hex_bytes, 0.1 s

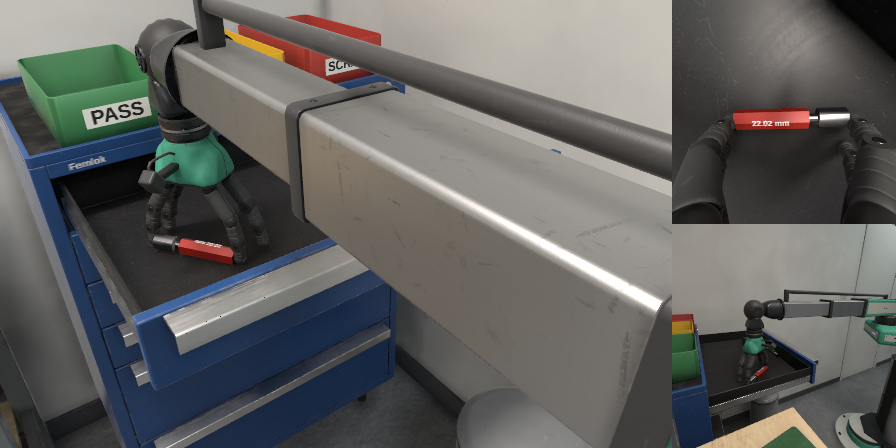R -185 394 625, 1 100 0, -94 1 34, 115, tips 19 -58 152, 18 73 146, -18 74 147, -18 -74 147. Camera 1265, -1 52 86, 100 3 0

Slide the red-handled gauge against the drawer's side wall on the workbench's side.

8A681C8038097FE922350800800800800800800800800800800800800
